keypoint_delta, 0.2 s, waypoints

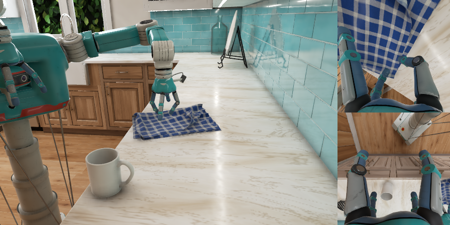R -402 168 601, 0 100 0, 81 0 58, 126, tips 0 -73 123, 72 0 123, 0 72 123, -72 0 123. L -25 317 840, -1 100 1, 99 1 -14, 30, tips 0 22 123, 96 0 109, 0 -22 123, -96 0 108. Camera 401, -1 36 93, 100 3 0

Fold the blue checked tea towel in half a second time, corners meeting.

R500500500 L483507492505501507495501491t500500500i500500500m500500500
